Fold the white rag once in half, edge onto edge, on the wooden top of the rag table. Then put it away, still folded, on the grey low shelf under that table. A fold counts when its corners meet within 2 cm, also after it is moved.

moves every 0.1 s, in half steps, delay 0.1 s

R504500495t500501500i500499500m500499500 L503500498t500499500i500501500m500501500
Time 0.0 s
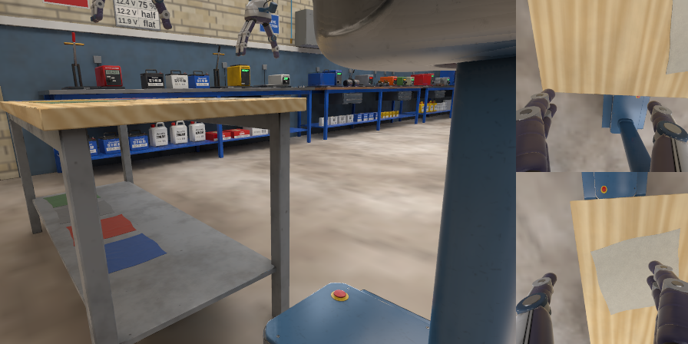C514 R501473523500600500423500436126t500425646i512574647m488574647e558388464 L434464439500600500577500564126t500575645i512426647m488426647e486377376

R499500498500504500500t500512500i500488500m500488500 L503500505500504500500t500488500i500512500m500512500
R495504503500512500500 L507506519500512500500
R491508508500520500500t500511499i500489499m500489499 L510512531500520500500t500489500i500511500m500511500
R489510509501526502500t500507499i500490499m500490499 L514514541500526500500t500492499i500511499m500511499
R488512510501528502500t500506500i500489500m500489500 L514516545500528500500t500494500i500511500m500511500
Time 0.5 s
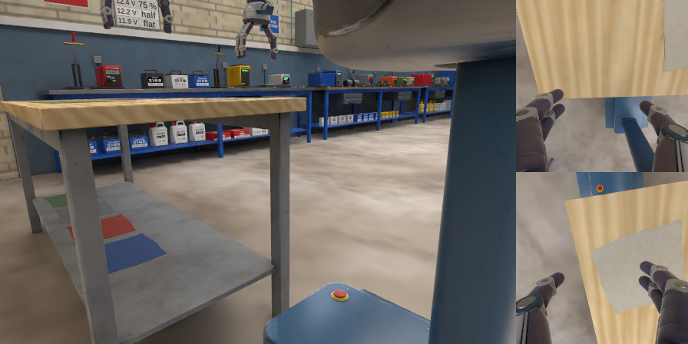C514 R499474525500600500415500447104t500439645i512559647m488559647e557390466 L436466446500600499584500553104t500562646i512440647m488440647e488377384

R489512509500528500500t500506500i500488500m500488500 L514516545503528501500t500494500i500511500m500511500
R489512509500528500500t500506500i500488500m500488500 L513516544503528501500t500494500i500512500m500512500
R488512510501528502500t500507500i500488500m500488500 L513516544500528500500t500493500i500512500m500512500
R488512510501528502500t500508500i500488500m500488500 L516514544500528500500t500492500i500512500m500512500
R489510509501526502500t500509500i500488500m500488500 L516516544502528499500t500492500i500512500m500512500
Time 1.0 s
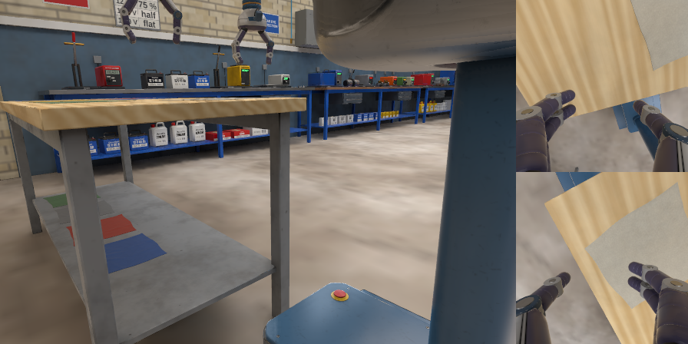C514 R495478529500600501404500471077t500448646i512542647m488542647e554395471 L439471458500600499595501530077t500552646i512458647m488458647e491381398

R491510508500526500500t500509500i500488500m500488500 L515516543502528499500t500491500i500512500m500512500
R489510509500528500500t500509500i500488500m500488500 L513516544502528499500t500491500i500512500m500512500
R489512509500528500500t500509500i500495500m500495500 L513514544503528501500t500491500i500505500m500505500
R489512509501528502500t500511500i500495500m500495500 L515516543501528502500t500489500i500505500m500505500
R490512506499528503500t500512500 L514516538500528500500t500488500i500503500m500503500
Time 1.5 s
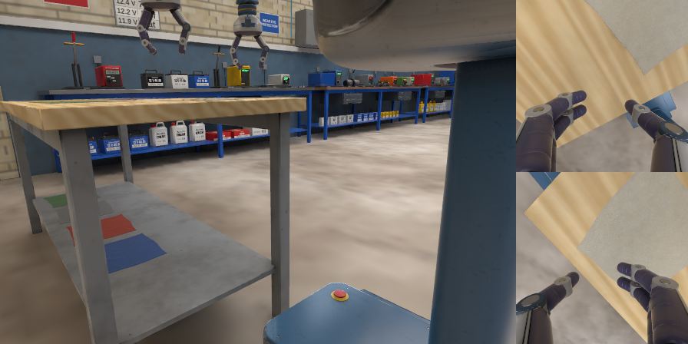C514 R492481533500600500400500496051t500462646i512529647m488529647e552400475 L442476471500600499600500504051t500539646i512470647m488470647e493386409

R492512505499528503500t500501500i500498500m500498500 L513516536502530499500t500499500i500502500m500502500
R492512505501528502500t500506499i500493499m500493499 L512516535502528499500t500494499i500507499m500507499
R492512505500528500500t500505500i500499500m500499500 L512516535503528501500t500495500i500501500m500501500
R493514507500528500500t500509499i500496499m500496499 L513518536503528501500t500491498i500505499m500505499
R491518508500526500500t500503500i500502500m500502500 L515524543500528500500t500497500i500498500m500498500
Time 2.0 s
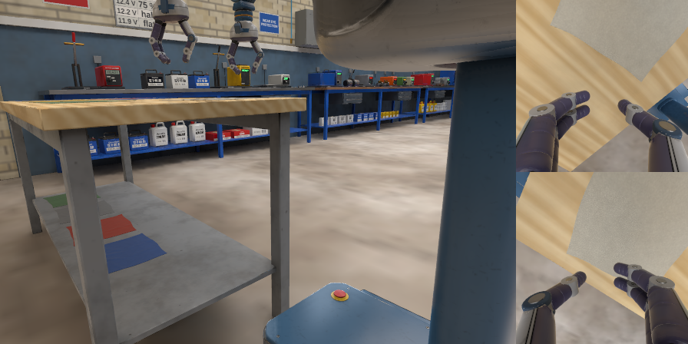C514 R488485535499600500403499522036t500471645i512525646m488525646e549405479 L445481481500600500598500478037t500529645i512475646m488475646e494392417

R489522509501526502500i500502500m500502500 L516530549500528500500
R489528509501528502500 L517536550500528500500
R489530509501528502500 L517538546502528499500
R493530507500528500500 L516540540502528499500
R493530504500528500500 L515538535502528499500
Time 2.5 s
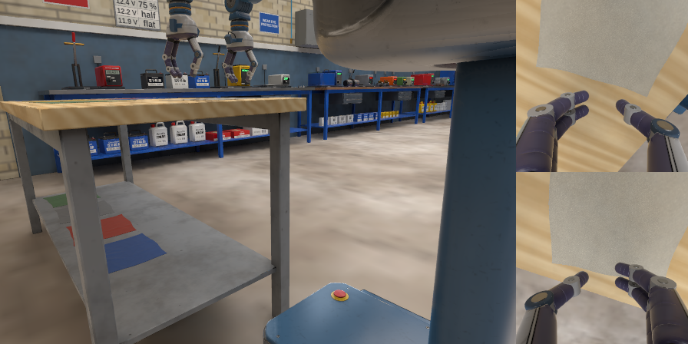C514 R484493539499600500412499547037t500472645i512526646m488526646e546414484 L448491494500600499589499454038t500528645i512473646m488473646e493403428

R497526502501524502500 L514536529503526501500
R499524498501520502500 L513530525503524501500
R502520496500518500500 L512524519500518500500
R504512495500512500500 L508514509500512500500
hold
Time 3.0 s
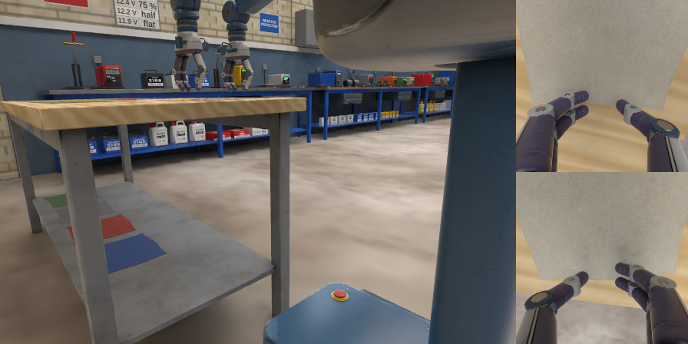C514 R482499542500600500422499562037t500472645i512526646m488526646e545420486 L450499501500600499579499438038t500528645i512473646m488473646e492411433

R508500490
hold
hold
L505498497
hold
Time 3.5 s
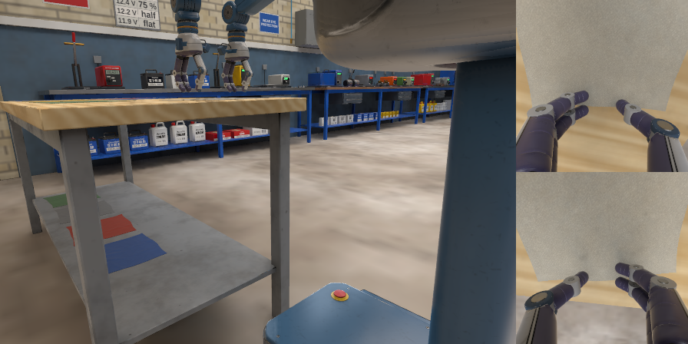C514 R482499542499600501422499562037t500472645i512526646m488526646e545420486 L450499501500600500578500438038t500528645i512473646m488473646e492411433

R511500488
hold
R510500489
hold
hold
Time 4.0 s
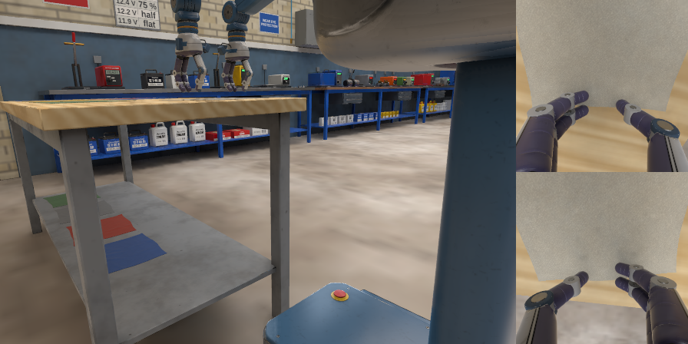C514 R482499542499600501422499562037t500472645i512526646m488526646e545419486 L450499501500600500578500438038t500528645i512473646m488473646e492411433

R511504491 L506502494
R510516494499498498500 L506512494501498502500
R512530497499496498500 L506524494502496503500
R511532495 L504526495
R512526493 L505522497
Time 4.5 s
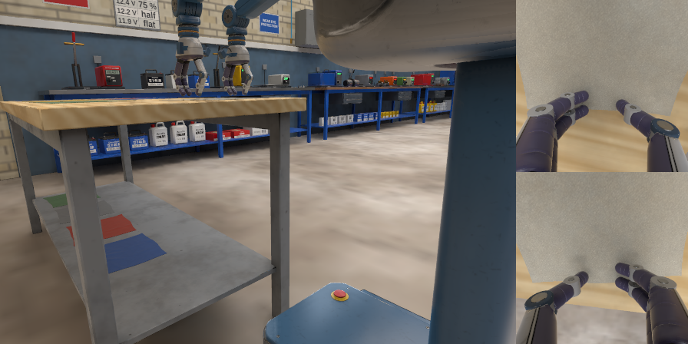C514 R482502543500600500421500561037t500472645i512526646m488526646e544422487 L450502501499600500580501439038t500528645i512473646m488473646e492411433

R511516488 L504512495
R513512487 L506506494
R511510488m500501501
Ri500501501 L505506497
Rt500498501
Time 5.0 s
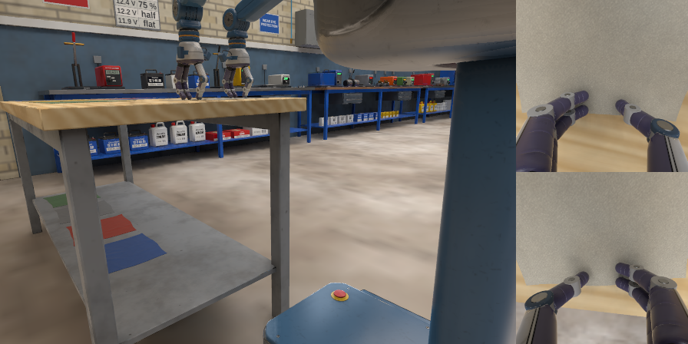C514 R482504543499600501421499561037t500473645i512527646m488527646e544423488 L450504501499600500580501439037t500528645i512473646m488473646e492412434

Rt500503501i500496501m500496501 Lt500496500i500504500m500504500
R510508489t500504500i500495500m500495500
Rt500505500i500495500 Li500504500
Rt500505500i500494500m500494500 L502504496t500496500i500504500m500504500
R511510488t500505500i500495500m500495500 Li500504500m500504500
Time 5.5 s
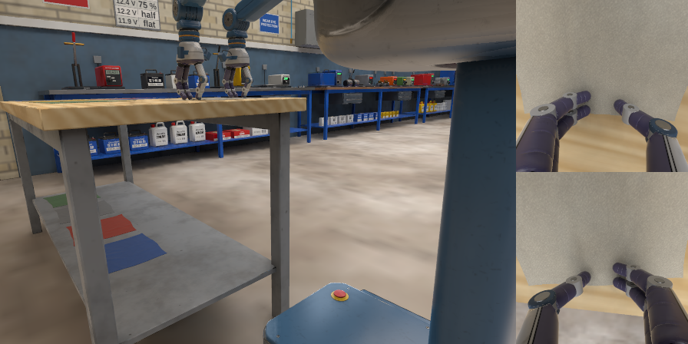C514 R482504543499600501421499561028t500477645i512522647m488522647e544423488 L450504501499600500580501439030t500525645i512477646m488477646e492413434

Rt500505500i500495500m500495500 Lt500496500i500504500
Rt500505500i500494500m500495500 L505504497t500496500i500504500m500504500
R512510490498498501500t500505500i500495500m500495500 L505504497503500501500i500504501m500504501
Rt500504500i500495500m500495500 Lt500496501i500504501
R511508491500500500500t500504500i500495500m500495500 Li500504500m500504500
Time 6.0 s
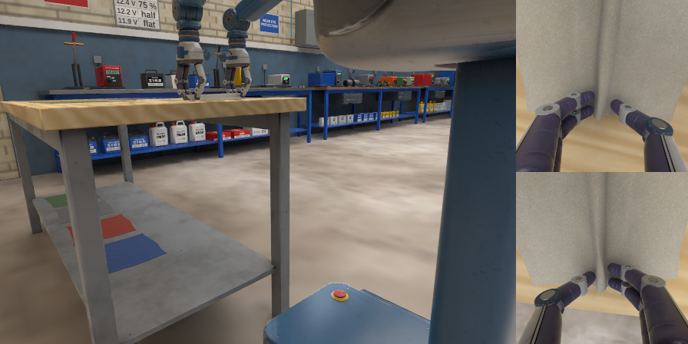C514 R482504543499600501420498560014t500484645i512515647m488515646e544423488 L450504501498600502580502440020t500520645i512482647m488482647e492412433

Rt500504500i500495500m500495500 Lt500496501i500506500m500505500
R506508491500500500500t500504500i500495500m500495500 Lt500495500i500506500m500505500
Rt500504500i500495500m500495500 Lt500495500i500505500m500505500
Rt500504500i500495500m500496500 Lt500495500i500506500m500505500
Ri500495500m500496500 L503504498t500495500i500506500m500505500
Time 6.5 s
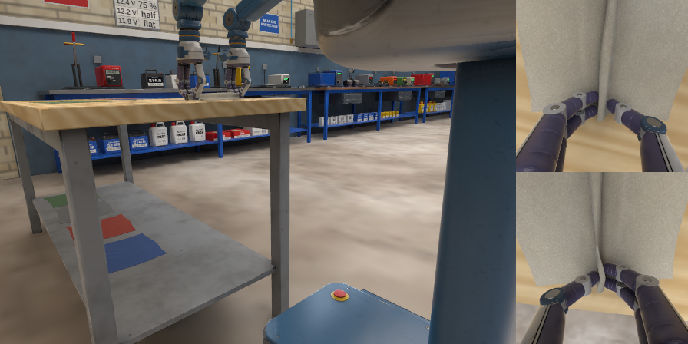C514 R482504543498600502421498561002t500489645i512508647m488508646e544422487 L450504501498600501580502440008t500514645i512489647m488488647e492412433

Rt500504500i500495500m500496500 Lt500495500i500506500m500505500
Ri500495500m500496500 Lt500495500i500506500m500505500
Rt500502500i500494500m500495500 Lt500495500i500506500m500505500
Rt500499500i500499500m500494500 Lt500495500i500506500m500505500
Rt500502499i500497499m500498499 Lt500499500i500502499m500506500
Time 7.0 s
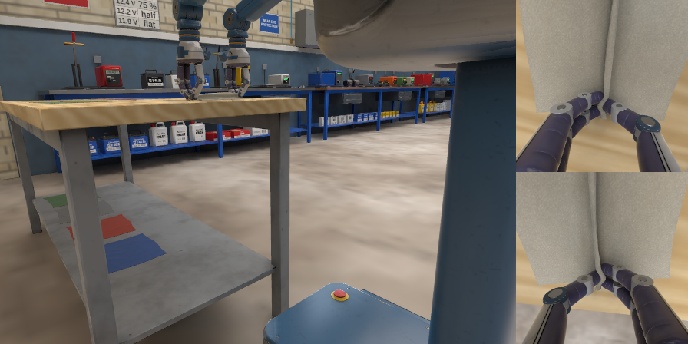C514 R482503543498600502421497561000t500490646i512505648m488505647e544422487 L450504501498600502580503440000t500510646i512495648m488493647e492412433

Rt500512495i500490495m500492496 Lm500506499
Rt500521490i500483492m500486492 Lt500490496i500509496m500507497
Rt500525486i500480489m500482490 Lt500481491i500516493m500513493
L504506495500502500500t500474485i500522489m500519489
Lt500474485i500522488
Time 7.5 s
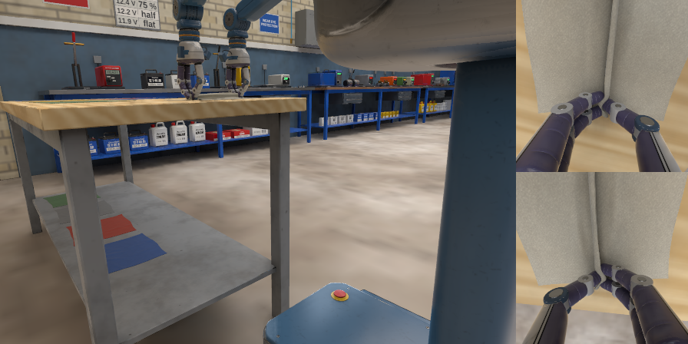C514 R482504543498600502421498561000t500492645i512504647m488503646e544422487 L450504501498600502579503439000t500508646i512495647m488496647e492412433

hold
hold
R506486494502504503500 L495484503502504503500
R499464498507508507500 L484462512506510506500
R494436501511512510500 L473434521509514511500
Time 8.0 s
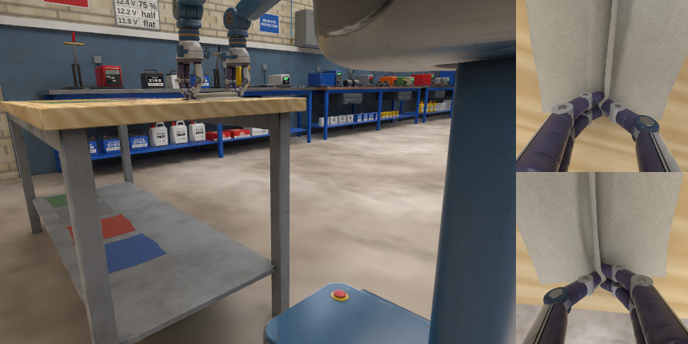C514 R481501544496600504423494563000t500492645i512504647m488503646e545419486 L448501503496600504577506437000t500508646i512496647m488497646e492411433

R491422501512516511500 L470420524513516513500
R489414505514518515500 L468412527514518515500
R484418508515518517500 L464416532514518515500
R477428517516514518500 L459428535518516517500
R470446524520510521500 L457448537522512519500
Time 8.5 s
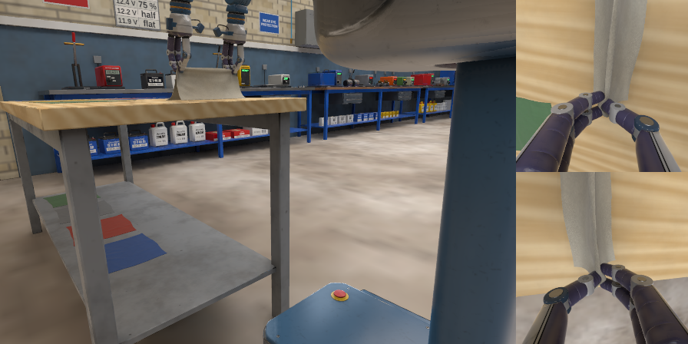C514 R476480548484597518435476572000t500492645i512504647m488503646e548409481 L437480513484597518565524428000t500508646i512496647m488497647e490408430

R465462531527506523500 L458464538527506523500
R462474533529502524500 L458476538529502527500
R460486534529500524500 L460484537530502526500
R461492536528498525500 L462492538529502524500
R467496530523498521500 L467496530524500520500
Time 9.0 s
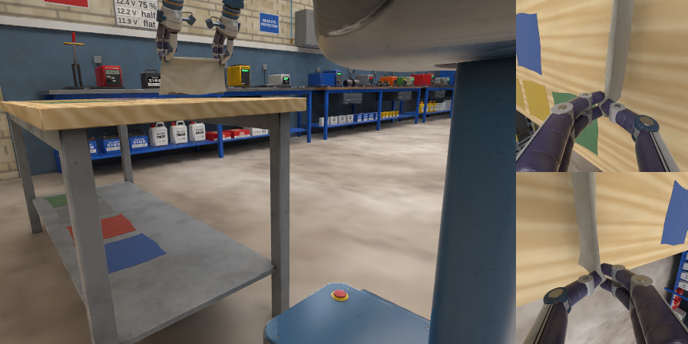C514 R464473558466585540445447565000t500492645i512504647m488503646e547408479 L425474525466585541555553435000t500508646i512496647m488497647e489408430

R474498523520500516500 L474498523520500516500
R488498510513500509500 L490496511511500510500
R501498497505498504500 L502498499
hold
R507498493
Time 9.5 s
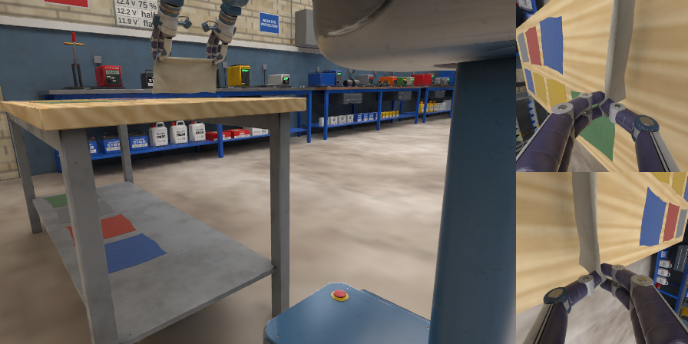C514 R460473563459578548449438559000t500492645i512504647m488503646e546409480 L420473529459578547551562440000t500508646i512496647m488497646e488410430

hold
hold
hold
L506498491
hold
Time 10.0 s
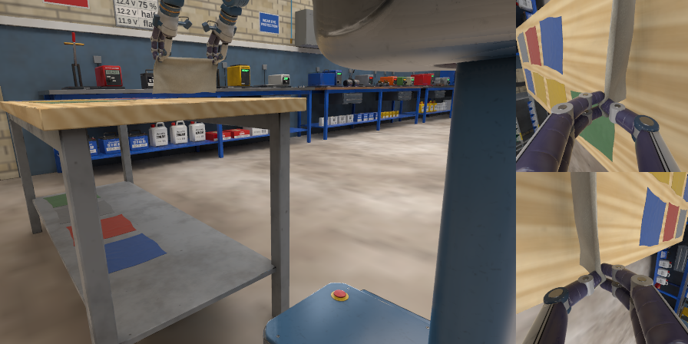C514 R460473563459578547449438559000t500492645i512504647m488503646e546409480 L420473529459578547551562440000t500508646i512496647m488497646e488409430

hold
hold
hold
hold
hold
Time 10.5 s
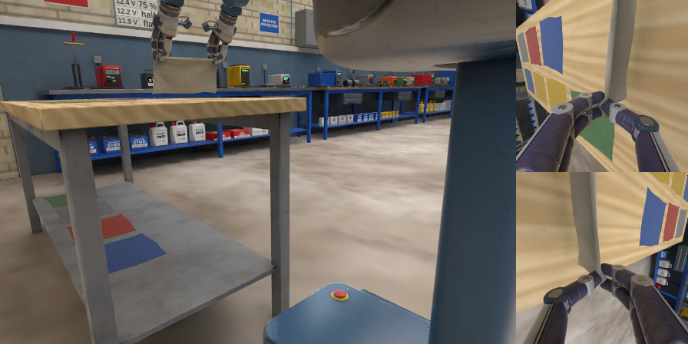C514 R460473563459578547449438559000t500492645i512504647m488503646e546409480 L420473529459578547551562441000t500508646i512496647m488497646e488409430

hold
hold
hold
hold
hold
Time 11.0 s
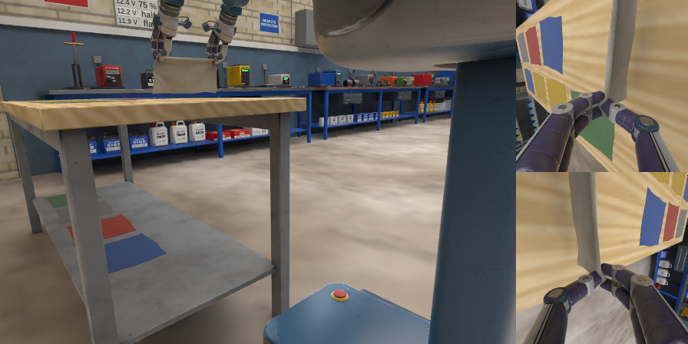C514 R460473563459578547449438559000t500492645i512504647m488503646e546409480 L420473529459578547551562441000t500508646i512496647m488497646e488409430

hold
hold
hold
R512516485500500500500 L515516486
R522536475499500498500 L523536476499500498500
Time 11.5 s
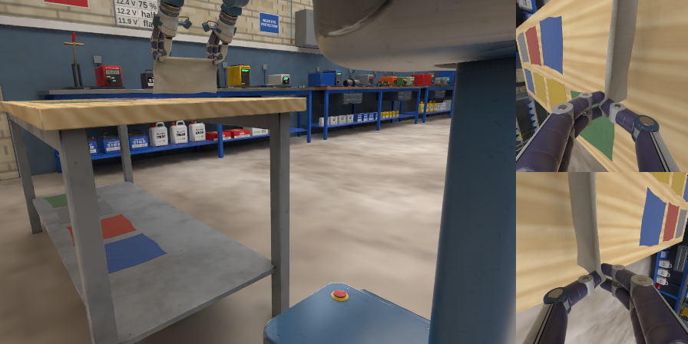C514 R460474562460578547449438559000t500492645i512504647m488503646e547409479 L421475528459578547551562440000t500508646i512496647m488497646e489409430

R529548463496500498500 L532548464498502497500
R536550456492498495500 L536550456496502493500
R542544450488496496500 L543546452494504487500
R544540446484496493500 L546540450492504484500
R546538445481496493500 L549538446491506482500
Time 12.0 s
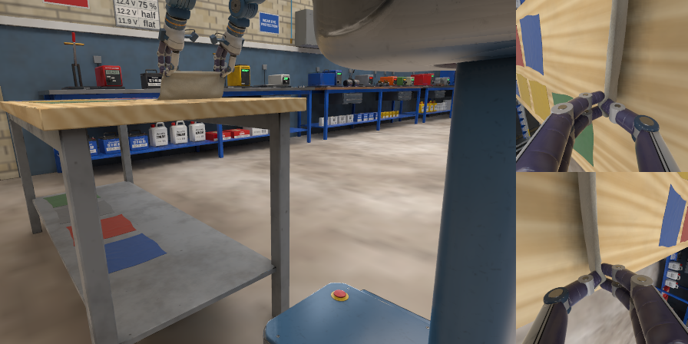C514 R469487552462583541446445563000t500492645i512504647m488503646e548403474 L430487518467583544555555437000t500508646i512496647m488497646e493403428

R546538445481496493500 L548538444489506483500
R546538445479494492500 L545538448488506481500
R544536446477494493500 L545536451487504480500
R540532454481494496500 L540532454493504481500
R532524461486496500500 L534524460498504485500
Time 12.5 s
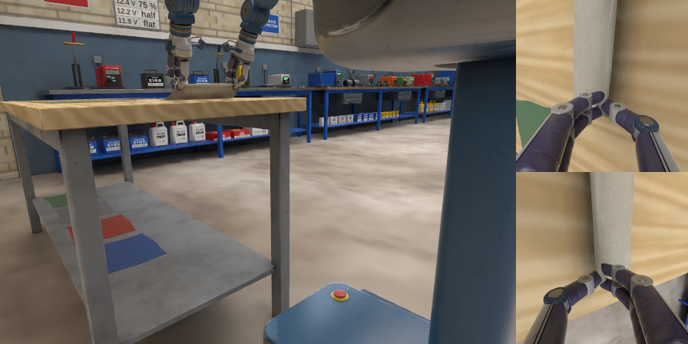C514 R480498539466591524441459569000t500492645i512504647m488503646e550399472 L441498505482591538560541431000t500508646i512496647m488497646e495399425

R525516465490498499500 L529516468500504488500
R521512473493498500500 L523512476500504493500
R513506483 L515506486
L507500493501502497500
hold
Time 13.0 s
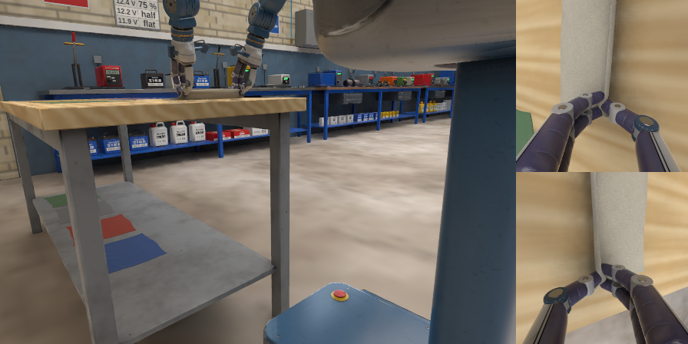C514 R485501534466592519440463571000t500492645i512504647m488503646e551397471 L445501500488592538560537430000t500508646i512496647m488497647e495397424

hold
R501496494t500523487i500481490 Lt500476486i500521489m500517490
Rt500515492i500489494m500491494 L505496497t500484491i500513493m500509494
R502494496t500499498i500505498m500506499 L505494497t500501497i500496497m500494498
Rt500487500i500516499m500517500 L505494497t500514500i500484499m500483500
